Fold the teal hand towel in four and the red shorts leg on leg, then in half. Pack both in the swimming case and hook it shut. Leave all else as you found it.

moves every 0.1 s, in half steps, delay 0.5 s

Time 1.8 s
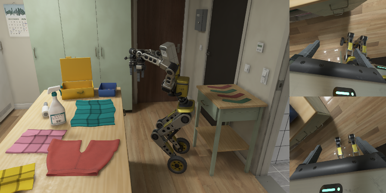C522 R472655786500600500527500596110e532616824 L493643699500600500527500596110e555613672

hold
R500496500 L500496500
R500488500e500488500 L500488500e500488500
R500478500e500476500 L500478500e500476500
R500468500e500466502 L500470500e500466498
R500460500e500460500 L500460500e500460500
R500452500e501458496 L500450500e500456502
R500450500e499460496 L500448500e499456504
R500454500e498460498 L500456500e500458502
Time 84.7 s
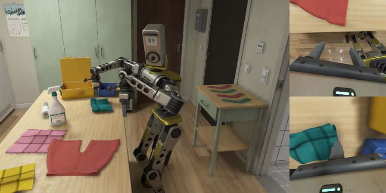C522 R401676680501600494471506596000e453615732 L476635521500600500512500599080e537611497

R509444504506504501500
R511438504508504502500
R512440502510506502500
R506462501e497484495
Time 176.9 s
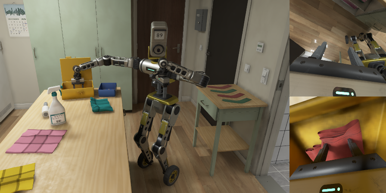C522 R350684725500600500596500526062e414615756 L530635586500600500463500593070e595611592

R503460493
R507458487500504500500e502478498
R508456481500508500503
R510452478500510500500
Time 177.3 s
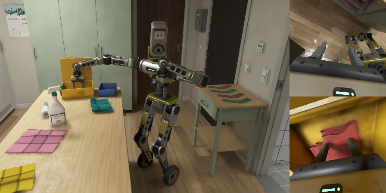C522 R350676725500600500597500526062e414613757 L530635586500600500463500593070e595611592

R513452474500512500500
R516450471500514498500
R516446469500514498500
R517444465500516500500
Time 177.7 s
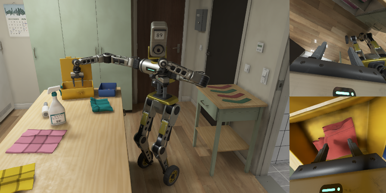C522 R351667723500600500597500523062e414608757 L530635586500600500463501593070e595611592

R519448467500516500500
R512468478
R503490493500502500500
hold
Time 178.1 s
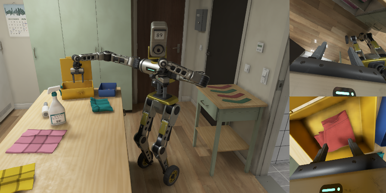C522 R354656717500600500599500514065e415604755 L530635586500600500463501593070e595611592

hold
R493520513500492500500
R487540524500486500500
R484548529500484500500
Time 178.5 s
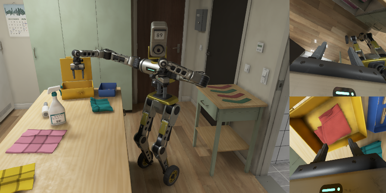C522 R357647711500600500600500505065e415601753 L530635586500600500463500593070e595611592

R486548528500484500500
R487546524500486500500
R490544520500488500497
R491544517500490500500
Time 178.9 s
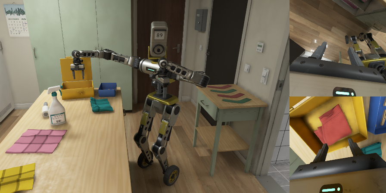C522 R355651714500600500599500511065e415603754 L530635586500600500463500593070e595611592

R491544515500492500500
R493542513500494500500
R496542511
R498546508
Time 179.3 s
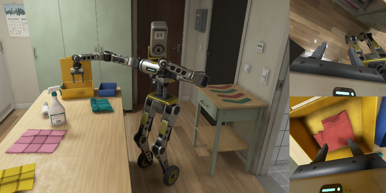C522 R353661719500600500598500522062e414607756 L530635586500600500463500593070e595611592

R499546506e500508500
R499542504
R500534502
R500528502
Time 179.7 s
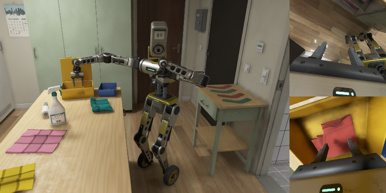C522 R351671722500600500597500526062e414611757 L530635586500600500463500593070e595611592

R498520500
R500514500
R500512500
R500510500
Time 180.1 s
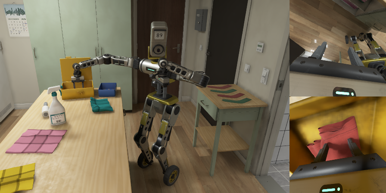C522 R351680723500600500597500526062e414613756 L530635586500600500463500593070e595611592

R500508500
R500506498
R503506496
R504504491
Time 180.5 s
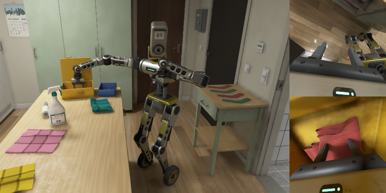C522 R351684723500600500597500526062e414615756 L530635586500600500463500593070e595611592

R505504487
R506504481
R506504479
R507504477
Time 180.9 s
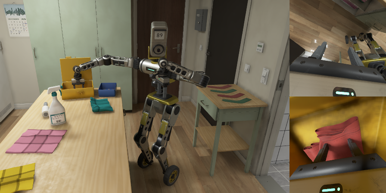C522 R351684723500600500597500526062e414615756 L530635586500600500463500593070e595611592

R509506477
R508506481
R505504483
R505504487
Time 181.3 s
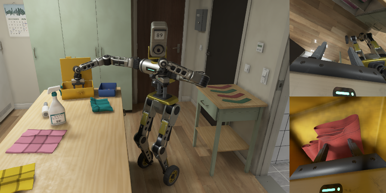C522 R352684720500600500597500526062e413615755 L530635586500600500463500593070e595611592

R504504491
hold
hold
R502498498
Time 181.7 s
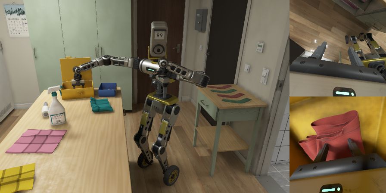C522 R353684716500600500597500526062e413615753 L530635586500600500463500593070e595611592

R502488498
R500476498
R500466500
R500460500
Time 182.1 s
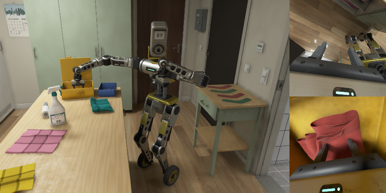C522 R353684715500600500597500526062e413615753 L530635586500600500463500593070e595611592

R500460500
R502460498
R502458498500502500500
R503458496500506500500
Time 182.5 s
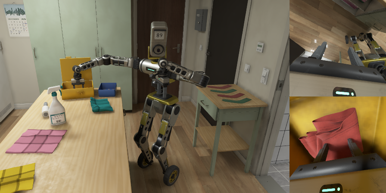C522 R353679715500600500597500526062e413613753 L530635586500600500463500593070e595611592

R503456494500510500503
R505454493500512500500
R508452491500514500500
R508448489500514500500
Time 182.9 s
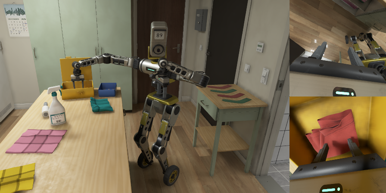C522 R353670714500600500597500525062e414610754 L530635586500600500463500593070e595611592

R511446488500516500500
R511444488500518500500e502472490
R511448488500518500500
R505468493500512500500
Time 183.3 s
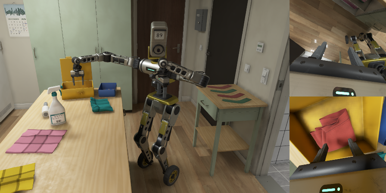C522 R355660713500600500599500517065e414606754 L530635586500600500463500593070e595611592

hold
hold
R500500500
R505498495500502500503
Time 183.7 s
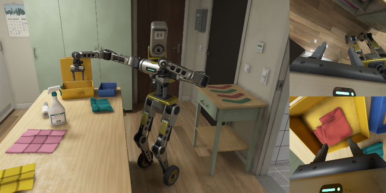C522 R357648710500600499600500503065e415601753 L530635586500600500463500593070e595611592

R519496473500512500500
R536494450500522500500
R546492440500526500500
R548492440500526500503
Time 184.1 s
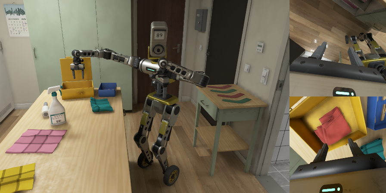C522 R357647710500600500600500502065e415601752 L530635586500600500463500593070e595611592

R546494442500526500500
R544496443500528498500
R546498444500528498500e502484478
R546500444500526500503
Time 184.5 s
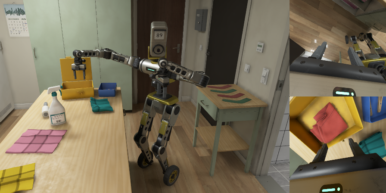C522 R364645701500600500599500488068e415599751 L530635586500600500463500593070e595611592

R545498446500526500500
R543498445498528500500
R543500445498528500500
R543500447500528500500
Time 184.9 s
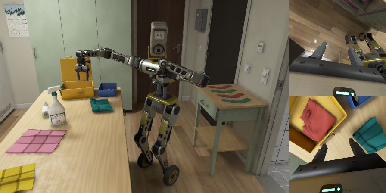C522 R374644688500600500595500467071e415597747 L530635586500600500463501593070e595611592

R543502447500526500500
R543506447500526500503
R542510449500526500500
R542514451502528500500e508488459
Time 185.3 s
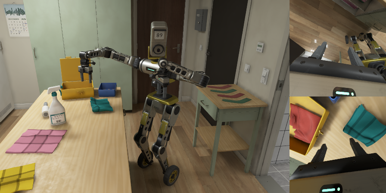C522 R384644676500600500586500448074e415594741 L530635586500600500463501593070e595611592

R540520451504528501500
R540522451504526503500
R540528451504526503500
R540530453504526503500
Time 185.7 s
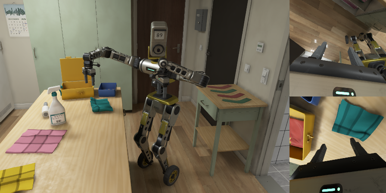C522 R394645665499600500573501432077e416593733 L530635586500600500463501593070e595611592

R540534453504528503500
R540536453504528503500
R539540455506526503500
R539542455506526503500
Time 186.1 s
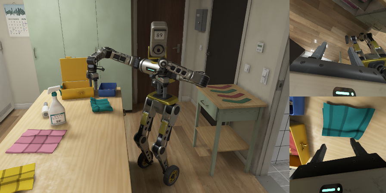C522 R403650654498600504557504418077e418592722 L530635586500600500463501593070e595611592

R539544455504526503500
R536542460504524503500
R523526476504516501500
hold
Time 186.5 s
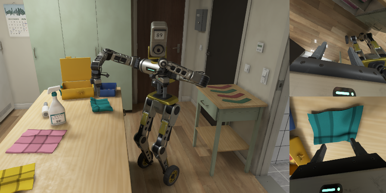C522 R412658643497600508539509408077e422594710 L530635586500600500463501593070e595611592

hold
hold
R499512496
R499528494
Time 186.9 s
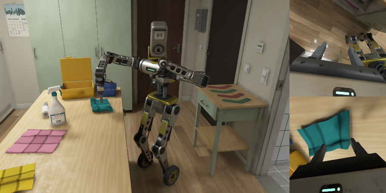C522 R419667635497599512523512403077e426598699 L530636586500600500463501593070e595611592

R499534494
R499530494
R501528496
R501526496
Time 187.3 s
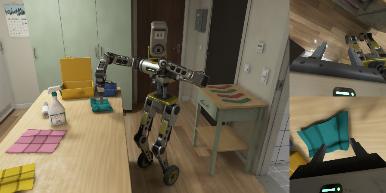C522 R419668635497599512522512403077e426599699 L530635586500600500463501593070e595611592

R501526496502500502500
R500524498
R500520500500500500500
R500520500
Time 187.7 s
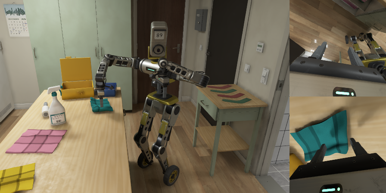C522 R419675634497599512523512403077e426603697 L530635586500600500463500593070e595611592

R500520500
R500518500
R500516500
R500516500
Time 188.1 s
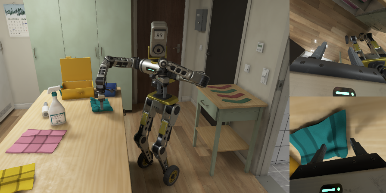C522 R419680633497599513522513403077e427605695 L530635586500600500463500593070e595611592

R500516500
R500514500e503500494
hold
R500506500
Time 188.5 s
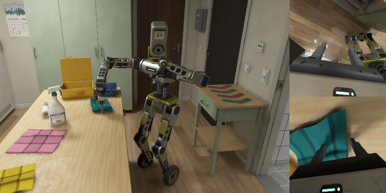C522 R419684633497599513522513403077e426608695 L530635586500600500463500593070e595611592

hold
hold
R500506500500500500493
R500506500500500500487
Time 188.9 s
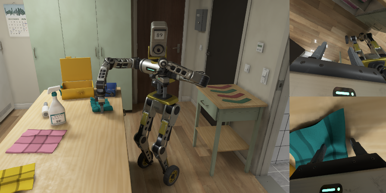C522 R419686633497599513522514403077e427608694 L530635586500600500463501593070e595611592

R500506500500500500500
R500506498502500500494
hold
R500506498500500498490
R500506498500500498490
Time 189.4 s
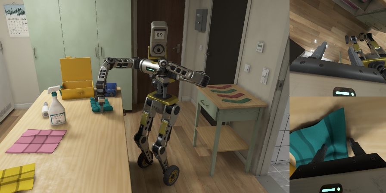C522 R419686633496599514522515404064e427608693 L530635587500600500463501593070e595611592

R500506498500500500495
hold
R500506500500500500492
hold
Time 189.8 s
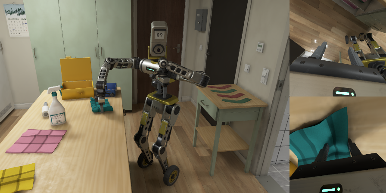C522 R419686633496599516522516404050e428608692 L530635587500600500463501593070e595611592

R500508500500500500492
hold
R500508502500500500490
hold
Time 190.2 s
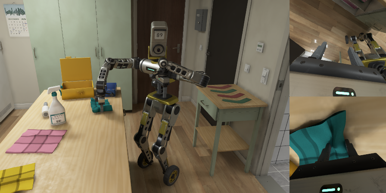C522 R419686633496599517522517404039e429608692 L530635586500600500463500593070e595611592

R499508504500500498492
hold
R497510504500500500490
hold
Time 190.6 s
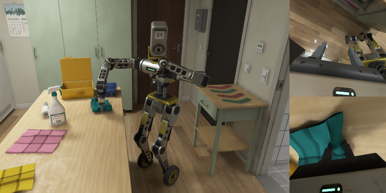C522 R419685633496599517522517404026e429608692 L530635586500600500463500593070e595611592

R497510504502500500490
R497510504502500500490
R497510504500500500490
R497510504500500500490
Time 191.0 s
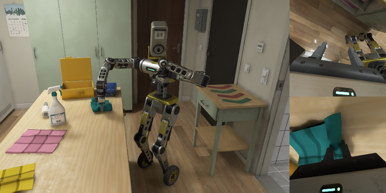C522 R419685633496599516522517404021e429608692 L530635586500600500463500593070e595611592

R497510504502500498491
hold
hold
hold
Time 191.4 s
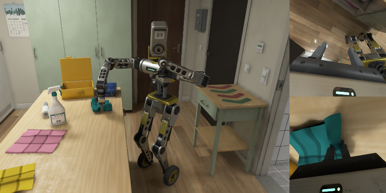C522 R419685633496599516522517404019e429608692 L530635586500600500463500593070e595611592

R497496504502500500500
R497480506506500501500
R499470506508500502500
R499462504506500501500
R499456504506500501500
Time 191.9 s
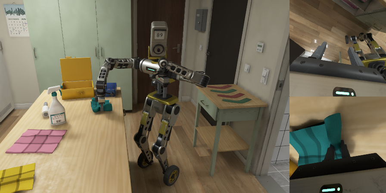C522 R419685633496598517523517404019e429608691 L530635586500600500463500593070e595611592

R497454506506500501500
R497452507506500501500
R496446509506500503500
R495440513506500501500
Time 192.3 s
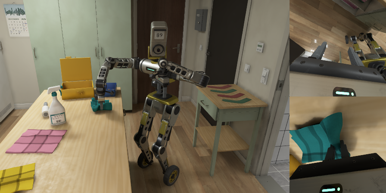C522 R419680634495598521522521405017e430606691 L530635586500600500463500593070e595611592

R495436517504500501500
R492434519504500501500
R492432521506500501500
R492432521
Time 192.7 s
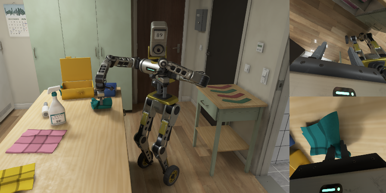C522 R418669635494597524522525406017e431600692 L530635586500600500463500593070e595611592

R491434523504500501500
R490436522
R490440522
R488446522500498500500
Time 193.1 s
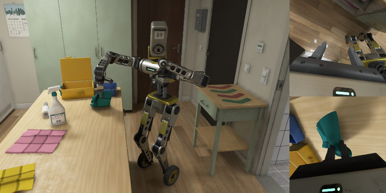C522 R417655639493596528522528407017e431593695 L530635586500600500463500593070e595611592

R486448522500494500500
R484450521500490500500
R479452522500484500500
R477452524500480500500
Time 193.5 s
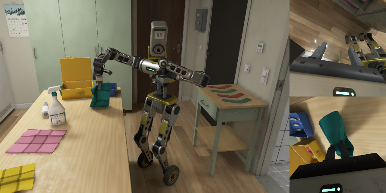C522 R415640643493595530522530407017e431587699 L530635586500600500463500593070e595611592

R475454524498476500500
R473456525498472498500
R471458525498470498500
R469460524496468499500
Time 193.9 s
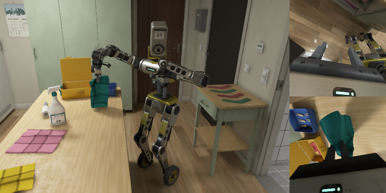C522 R411629648491595529527530409017e431582704 L530635586500600500463500593070e595611592

R471464523496470499500e498484530
R483480515498482500500e502488519
R495494505
R500500500500498500500
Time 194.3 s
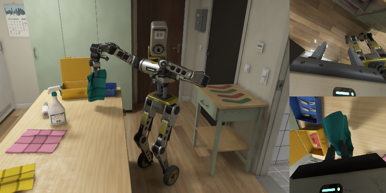C522 R406619654487596525545528415017e430578709 L530635586500600500463500593070e595611592

hold
hold
hold
hold
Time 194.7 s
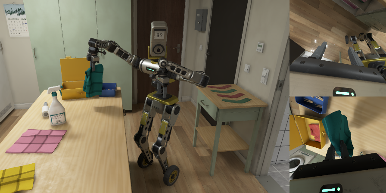C522 R401613658484597520559526424017e430576714 L530635587500600500463500593070e595611592

hold
hold
hold
hold
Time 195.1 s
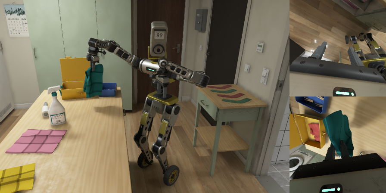C522 R401613658484597520560526424017e430576714 L530635586500600500463500593070e595611592

hold
hold
hold
hold
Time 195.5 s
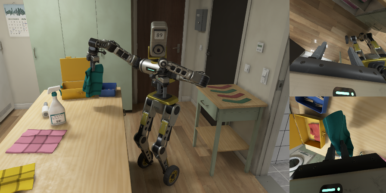C522 R401613658484597520560526424017e430576714 L530635586500600500463500593070e595611592

hold
hold
hold
hold
